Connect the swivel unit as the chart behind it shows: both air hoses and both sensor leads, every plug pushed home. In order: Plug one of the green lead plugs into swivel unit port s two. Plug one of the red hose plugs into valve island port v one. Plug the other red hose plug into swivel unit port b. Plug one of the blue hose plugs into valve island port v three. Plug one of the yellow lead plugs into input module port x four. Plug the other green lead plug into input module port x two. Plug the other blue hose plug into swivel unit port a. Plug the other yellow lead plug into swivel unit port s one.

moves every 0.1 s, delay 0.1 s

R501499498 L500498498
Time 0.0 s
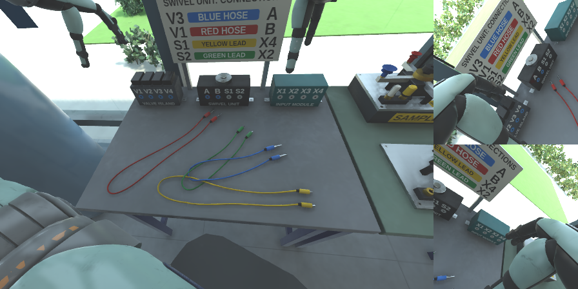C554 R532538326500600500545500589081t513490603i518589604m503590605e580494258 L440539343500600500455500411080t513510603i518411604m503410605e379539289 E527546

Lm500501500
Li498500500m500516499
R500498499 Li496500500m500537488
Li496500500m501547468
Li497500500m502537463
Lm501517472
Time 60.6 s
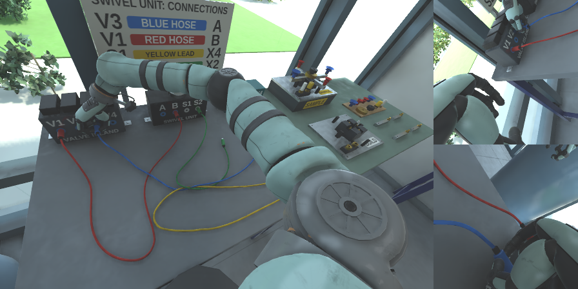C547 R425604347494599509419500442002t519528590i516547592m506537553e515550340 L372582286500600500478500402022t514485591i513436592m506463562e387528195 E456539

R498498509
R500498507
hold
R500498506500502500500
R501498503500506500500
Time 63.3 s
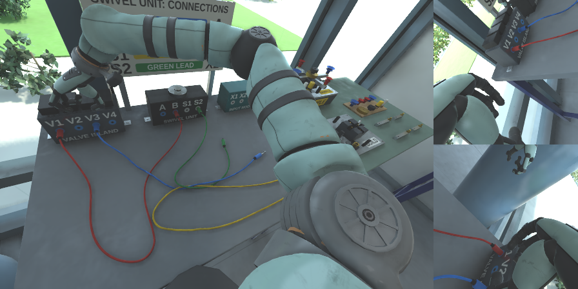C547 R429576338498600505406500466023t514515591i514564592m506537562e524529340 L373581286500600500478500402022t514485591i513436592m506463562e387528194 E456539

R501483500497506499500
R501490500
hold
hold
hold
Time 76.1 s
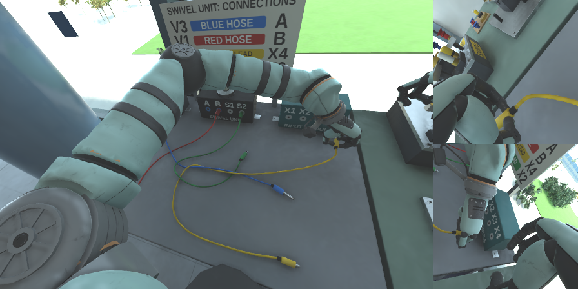C548 R593568320500600500457500590023t514515591i514564592m506537562e611524227 L571603330504599512405500531001t514471589i516454591m506462553e478537332 E536539

hold
L499498499
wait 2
L500498502500499500500
L502498507
L504499512499498500500t505481490i504519484
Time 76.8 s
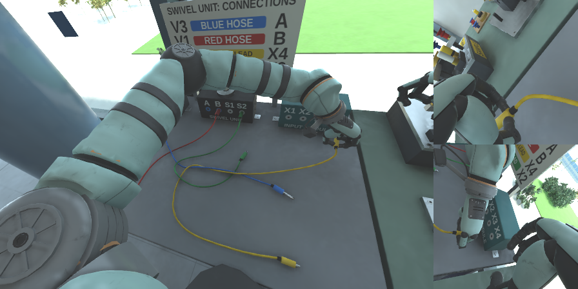C548 R593568320500600500456500590023t514515591i514564592m506537562e611524227 L571603331504599512405500531001t514471589i516454591m506462553e478537332 E536539

L506499517498497500500
L507500519499496500500
L506499519499496500500
L504499513
L503499508500499500500
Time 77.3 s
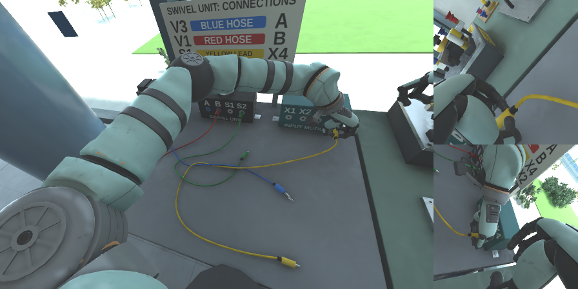C549 R593568320500600500457500590023t514515591i514564592m506537562e611524227 L574604340502600509403500525001t514472589i516454591m506462553e482541331 E536539

L501498503500499500500
L499498500
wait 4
L499498498
hold
hold
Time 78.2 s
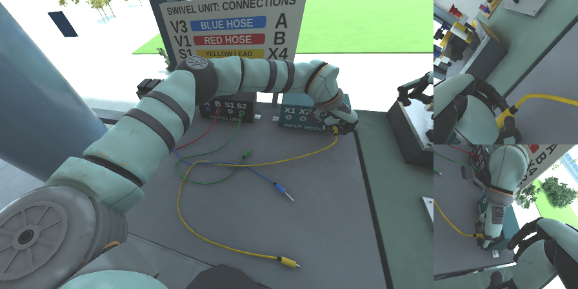C549 R593568320500600500457500590023t514515591i514564592m506537562e611524227 L575604342502600508403500524001t514472589i516454591m506462553e483542330 E536539

L499498499
hold
L499498499
L499498500
L499498501499500500500
L500498503498499500500
L501498506
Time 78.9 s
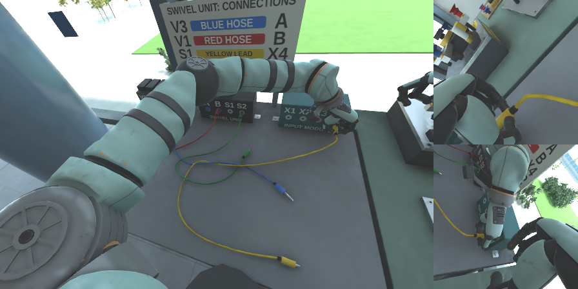C548 R593568320500600500456500590023t514515591i514564592m506537562e611524227 L576604343502600507403500524001t514472589i516454591m506462553e483543330 E536539

L501499508500501500500
L501499507501503500500
L501498507502505500500
L501498507503507499500
L500499507503507499500
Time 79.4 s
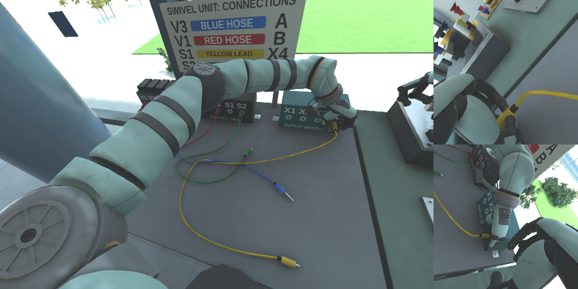C548 R593568320500600500457500590023t514515591i514564592m506537562e611524227 L577604347502600508404500530001t516472589i516454591m506462553e486545329 E536539

L500499508502507499500
L500499508501505500500
L499499508500503500500
L499499508
L499499506t499482491i505520484
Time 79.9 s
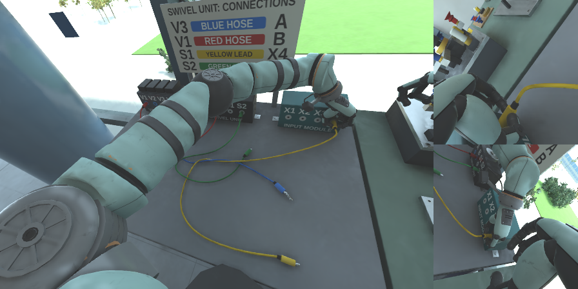C548 R593568321500600500457500590023t514515591i514564592m506537562e611525228 L578604350504599509408500539001t520471589i516454591m506462553e490548328 E536539

L497499506
L497499505501498500500
L497499503501495500500
L497499500500493500500
L497499498500493500500
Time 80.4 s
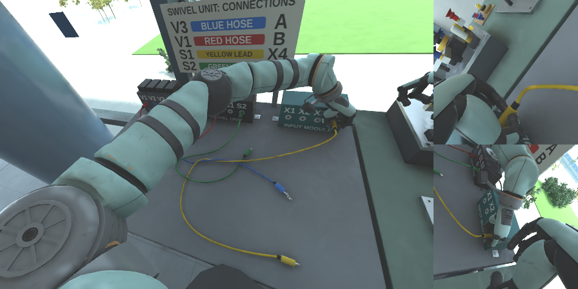C548 R593568321500600500457500590023t514515591i514564592m506537562e611525228 L578604350503599510406500535001t519472590i516454591m506462553e489548328 E536539

L497498497500494499500
hold
hold
hold
Lt500490496i502512493
L499498499t501500500i500501500
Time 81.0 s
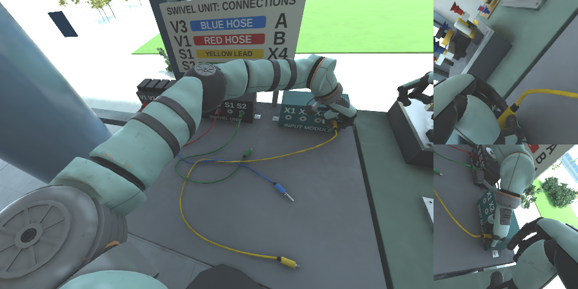C548 R593568320500600500457500590023t514515591i514564592m506537562e611524227 L577604349503599510404500529001t517472590i516454591m506462553e486545329 E536539

Lt500501500i500499500
L499498499t500501499i499498499
L498495498t500501499i500498499
L498489496t500502500i500498500
L497480492t498508501i498489500m500501503
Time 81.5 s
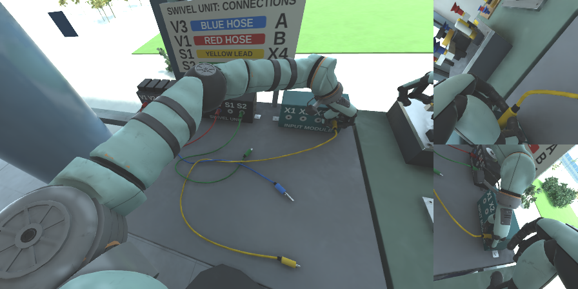C549 R593568320500600500456500590023t514515591i514564592m506537562e611524227 L577603349504599510404500529005t517474590i515451591m506462553e487545329 E536539

L493473487t497512501i498485500m500501506
L485470482500501500500t497509501m500501506
L476471480500503500500t498504500m500500505
L463480484499506500500m500500504
L450490490499509501500
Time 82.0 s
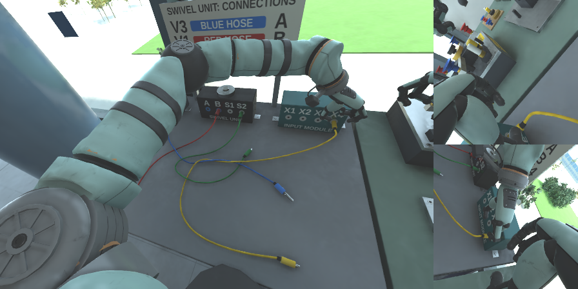C548 R593568320500600500456500590023t514515591i514564592m506537562e611524227 L572590341504599511405500531023t514485591i514437591m506464559e477534332 E536539

L441498496499511501500
L437503500498512501500
L435506502498512502500
L436507503498512502500
L440510502498511501500
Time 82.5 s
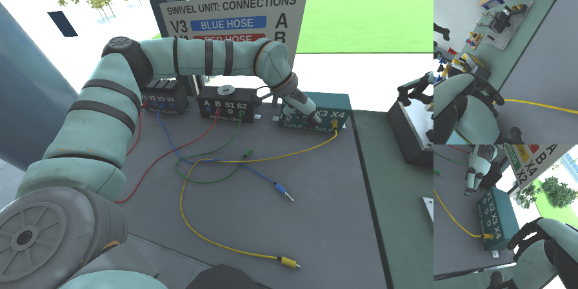C549 R593568320500600500456500590023t514515591i514564592m506537562e612524227 L541589339506599509413500549023t514485591i514436591m506464562e448532336 E536539

L447514501499509501500
L458519501499506502500
L470521501499504502500
L482517501
L490511500
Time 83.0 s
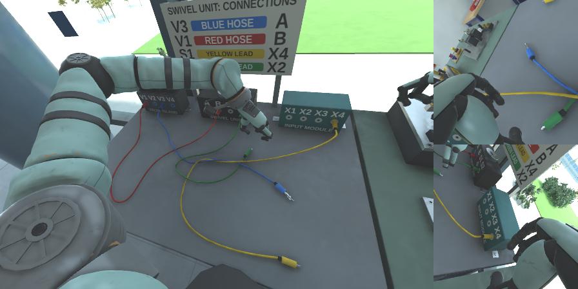C549 R593568320500600500456500590023t514515591i514564592m506537562e612524227 L515598341506600507421500561023t514485591i514436591m506464562e429536333 E536539

L495505499
hold
hold
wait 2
L501498499
hold
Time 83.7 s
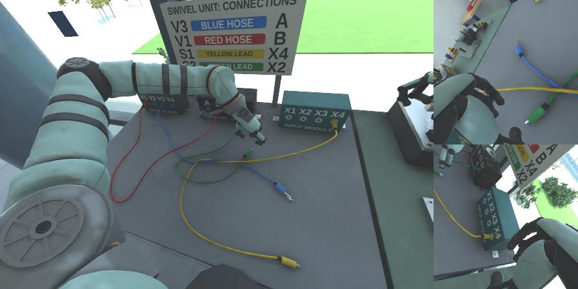C549 R593568320500600500457500590023t514515591i514564592m506537562e612524227 L513602341505600507421500561023t514485591i514436591m506464562e427537333 E536539

hold
hold
L497506494500502499500t500494499i500505500
L495514490501504499500
L494519490501505500500
L494522491500505500500i500505500
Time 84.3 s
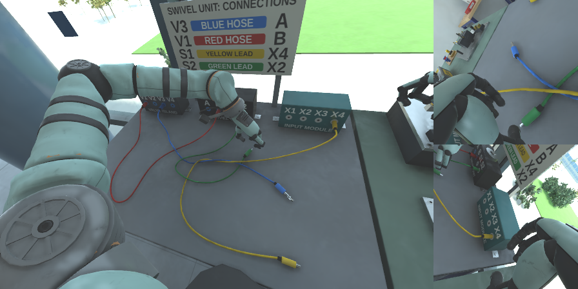C549 R593568320500600500456500590023t514515591i514564592m506537562e612524227 L512605339506600507423500563017t514482590i514439591m506464562e427538333 E536539

L496519493t500499500i500505500
L498512496500501500500t500499500
L500505498t501498500i501505500
L500501499t501497500i501505500
Lt501496500i501505500
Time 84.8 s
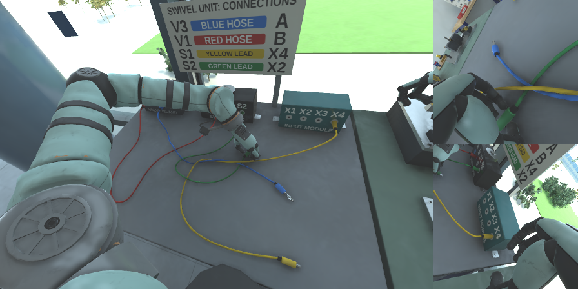C549 R593568320500600500456500590023t514515591i514564592m506537562e612524227 L510614336506600507426500567011t514478590i515446591m506464562e427542333 E536539

Lt500496500i500505500
Li500505500
Lt500497500i500505500
Lt500498499i501503499
L500498499t501490494i502510493m500500498
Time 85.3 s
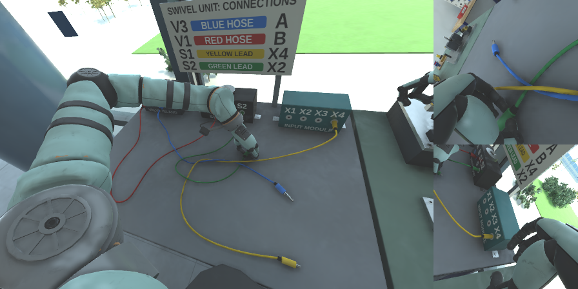C549 R593568320500600500457500590023t514515591i514564592m506537562e612524227 L510614336506600507426500567003t515474591i515452592m506464562e427542333 E536539

L500494499t502482489i504516487m500500497
L500488499t503480488i504518486
L500479499t503480489i504519487m500500497e500489499
L501471498i504519487m500500497
L508468496500498500500
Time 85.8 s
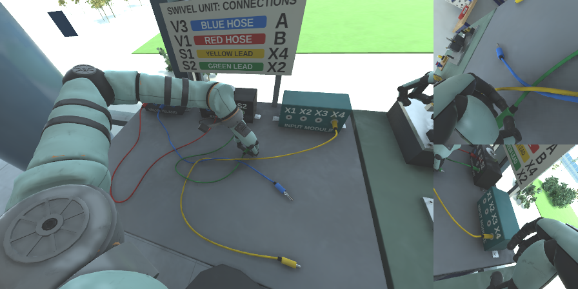C549 R593568320500600500456500590023t514515591i514564592m506537562e612524227 L510609336506600507426500567000t514471589i516454591m506464559e426539332 E536539

L518470495501494499500m500500497
L532477493501490499500
L545483491500486500500
L554488490501483500500i505519485m500500498
L557493490502482499500
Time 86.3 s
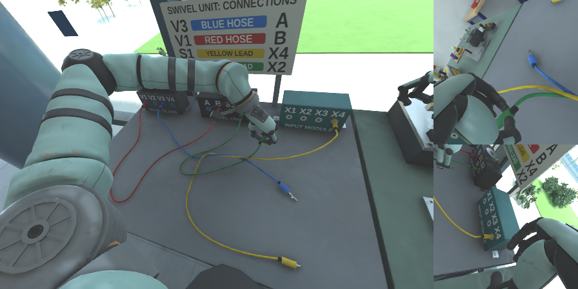C549 R593568320500600500456500590023t514515591i514564592m506537562e612524227 L524596334505599508417500555000t514471589i516454591m506463555e434533334 E536539

L551500494501484498500
L541507499501488498500m500499499
L526513506501492499500
L515516511501496499500e519511501
L507514510e512511501
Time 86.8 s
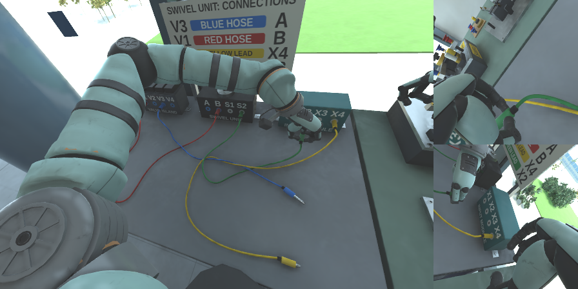C549 R593568320500600500457500590023t514515591i514564592m506537562e611524227 L548598333503599511405499532001t514471589i516454591m506463553e455533336 E536539

L502510506e506509501
L500504503e503504500
L500500500e502503500
hold
hold
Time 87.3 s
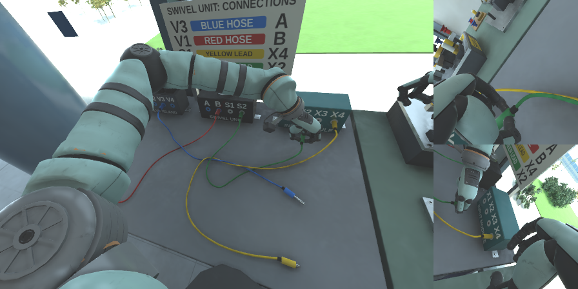C548 R593568320500600500456500590023t514515591i514564592m506537562e611524227 L550603337504599511405500532001t514471589i516454591m506462553e458536336 E536539

hold
hold
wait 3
L501498502499499500500
L502498506
L504499512497499501500
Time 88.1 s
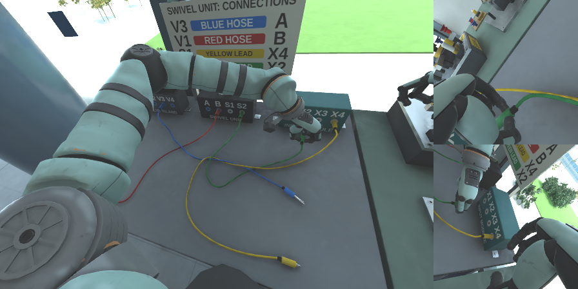C549 R593568320500600500456500590023t514515591i514564592m506537562e612524227 L551603337504599511405500531001t514471589i516454591m506462553e458536336 E536539

L506500518496498501500
L507499521496498501500
L506499519496498501500
L504499514497499501500
L503498508498499501500
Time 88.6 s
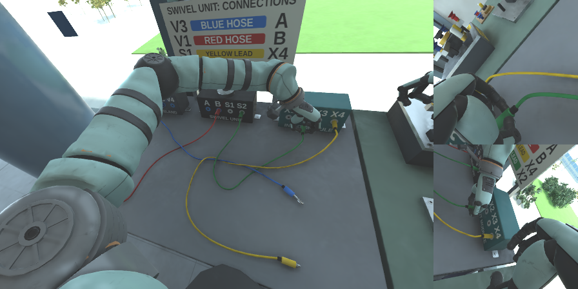C549 R593568320500600500456500590023t514515591i514564592m506537562e611524227 L554604347502600504404500528001t514471589i516454591m506462553e463541336 E536539

L501498503
hold
hold
hold
hold
L500498500501499500500
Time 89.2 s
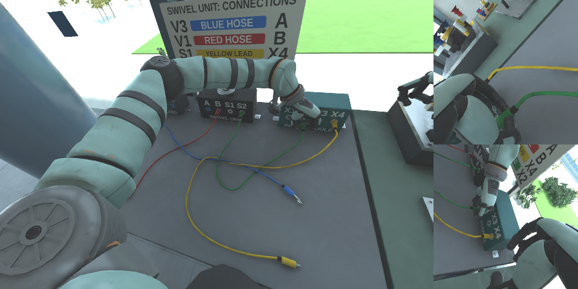C549 R593568320500600500456500590023t514515591i514564592m506537562e612524227 L555604349501600502404500527001t514471589i516454591m506462553e464542336 E536539

L501498501
L501498503501498499500
L501498506
L502498507502500500500t505481489
L502499507502502500500
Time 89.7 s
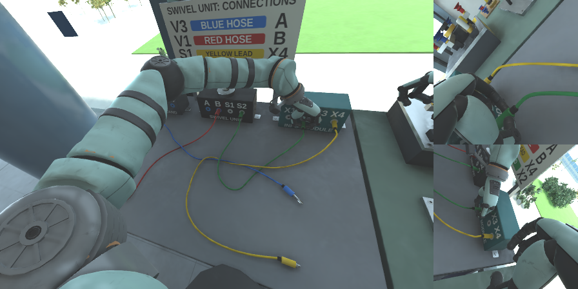C549 R593568320500600500456500590023t514515591i514564592m506537562e611524227 L555603351501600503403501525001t514471589i516454591m506462553e465543336 E536539

L502499506504504499500
L501498506505507498500
L500498507504508498500
L500499507502507499500
L500499508501505499500
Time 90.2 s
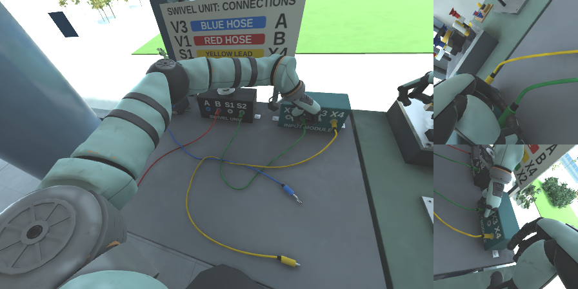C548 R593568320500600500457500590023t514515591i514564592m506537562e611524228 L557604355504600509406500535001t518471589i516454591m506462553e467544336 E536539

L500499509501503500500
L500499508t498482490i505519484
L499499507
L498500506
L497499505
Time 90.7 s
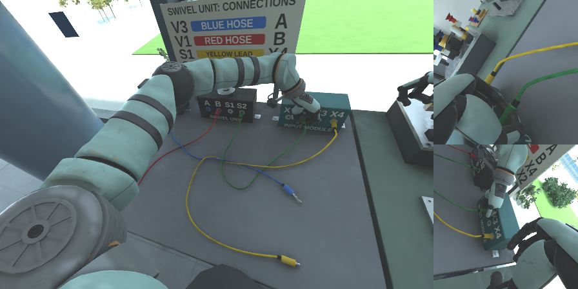C548 R593568321500600500457500590023t514515591i514564592m506537562e611525228 L557604357504599510408500540000t521471589i516454591m506462553e470546336 E536539

L497499502500495500500
L498499499500491500500
L498499497500492499500
L498498497499494499500
L498498497
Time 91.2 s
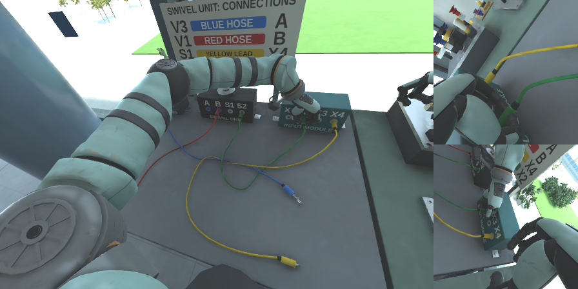C548 R593568320500600500456500590023t514515591i514564592m506537562e611524227 L557604356504599511405500532001t519471589i516454591m506462553e467544336 E536539

Lt499481490
L499498498500499500500
hold
hold
Lt500485492i504516488
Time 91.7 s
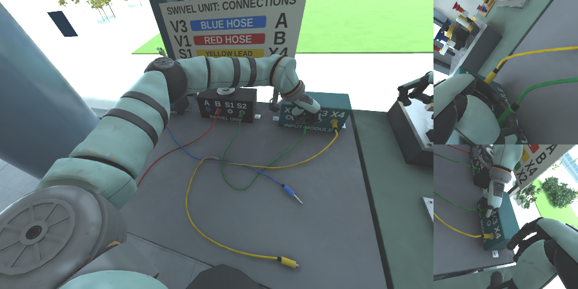C549 R593568320500600500456500590023t514515591i514564592m506537562e611524227 L557604356504599510404501529001t517471590i516454591m506462553e466543336 E536539

Lt500495498i501506497
L500498499t500501500i500499500
Lt500501500
L499495498t500501500i500498500
L499490497t500502499i500498499
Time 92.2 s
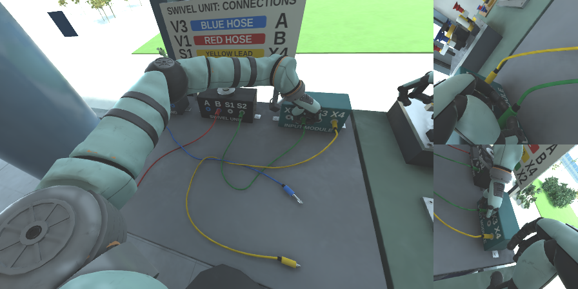C549 R593568320500600500456500590023t514515591i514564592m506537562e612524227 L557603356504599510404501529004t517474590i515452592m506462553e467543336 E536539

L498482493t499505499i499493499m500500502
L496476488t497511500i498488500m500501505
L493472482500503500500t497511502i498487500m500500505
L491470476500508500500t498506501m499500505
L489476472500515500500t499502500m499500505
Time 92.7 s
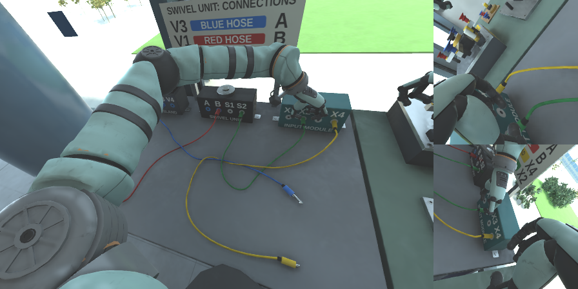C549 R593568320500600500456500590023t514515591i514564592m506537562e611524227 L555594351504599510405501530018t515483590i514441592m506463557e463537336 E536539

L488485472499523501500
L489493473499531501500
L490499475499536501500m500500501
L490502476499538501500
L490502476499539500500
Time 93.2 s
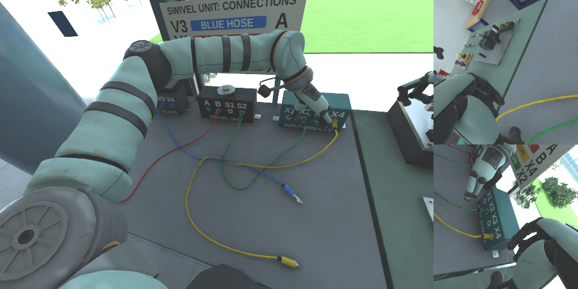C549 R593568320500600500456500590023t514515591i514564592m506537562e612524227 L550587336508599508429500571022t514485590i513437591m505463562e461535336 E536539

L490502475500540500500
L491502476500540501500
L491502476500539502500
L490502476500539501500
L490502475500539501500
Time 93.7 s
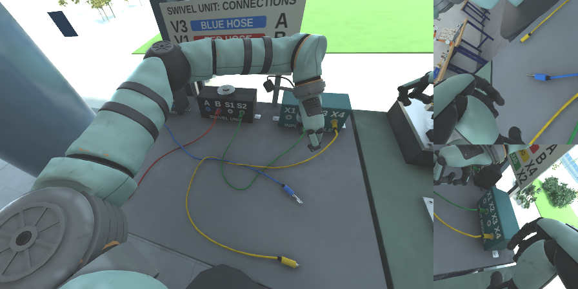C549 R593568320500600500457500590023t514515591i514564592m506537562e611524227 L545589324510599501496499600022t514485590i513437591m505463562e471535334 E536539

L490502475500539501500
L490503475500539501500
L491504476500537501500
L491508476500532501500
L490513477500525501500
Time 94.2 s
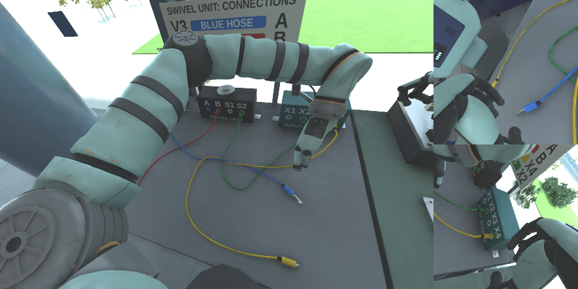C549 R593568320500600500456500590023t514515591i514564592m506537562e611524227 L540591311508600495563499577022t514485590i513437591m505463562e483531329 E536539

L491517480500516501500
L492518484500508500500
L494514488500504500500
L496509493
L498504496
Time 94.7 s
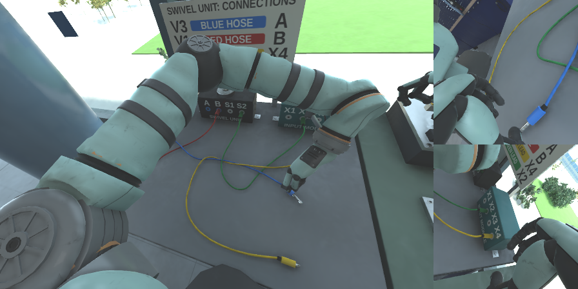C549 R593568320500600500456500590023t514515591i514564592m506537562e611524227 L536600301505600493583500556022t514485590i513437591m505463562e487534327 E536539

hold
hold
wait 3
L497499500
hold
hold
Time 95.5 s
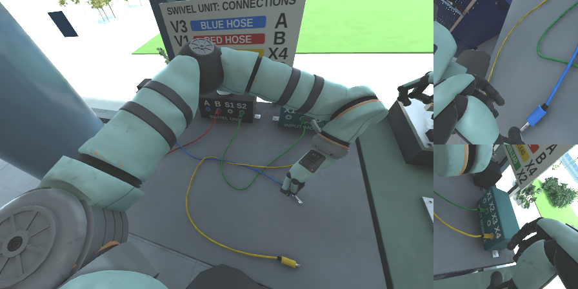C548 R593568320500600500457500590023t514515591i514564592m506537562e611524227 L535602300505600493583500556022t514485590i513437591m505463562e487535327 E536539

hold
L497506503500500499500t500496500i501505500
L494514506499500499500
L493519507498500499500t500496500i501505500
L494522506t500497500i500505500
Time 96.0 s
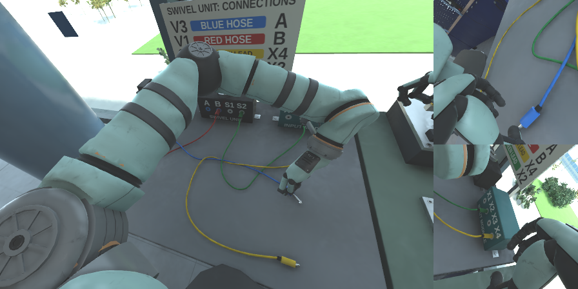C548 R593568320500600500457500590023t514515591i514564592m506537562e611524227 L534605302505600492583500556018t514483590i514440591m505463562e486537329 E536539

L495518504i500505500
L497512501500500499500t500498500i500505500
L499506499t500497500i500505500
Lt501496500i501505500
Lt501496500i501505500
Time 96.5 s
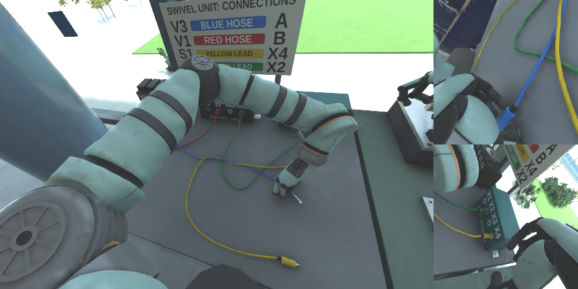C549 R593568320500600500457500590023t514515591i514564592m506537562e611524227 L533614304507599491583500556011t514479590i515447592m505463562e485542329 E536539

Lt501496500i501505500
Lt500497500i500505500
Lt500499500i500501500
Lt501492496i502509494m500500499
L499498500t502482489i504517486m500500497
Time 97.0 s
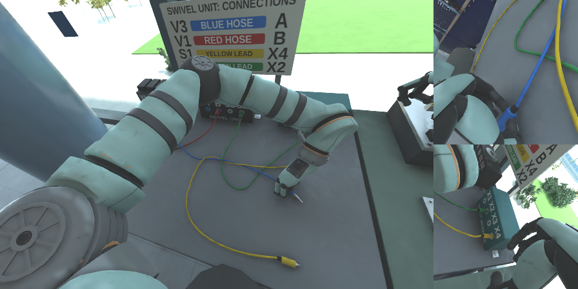C548 R593568320500600500457500590023t514515591i514564592m506537562e611524227 L533614304507599491583500556005t515475591i515451592m505463562e485542329 E536539

L499494500t503475483i505522480
L499489499t503477485i504521482m500500497
L499481499t504477486i505523482m500500497
L498475500500499500500
L494471503500495500500m500500497
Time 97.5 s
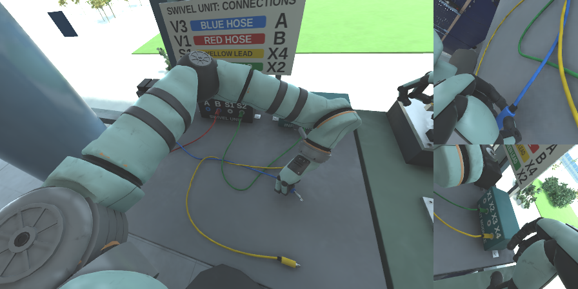C549 R593568320500600500456500590023t514515591i514564592m506537562e611524227 L533609304507599491583500556001t514471588i516452591m505463558e484539329 E536539

L489471507499490501500i506523481
L481478514498483501500
L473485520498476502500i506523480m500500498
L467491525498469502500e448500512
L462495529497464502500e440502509
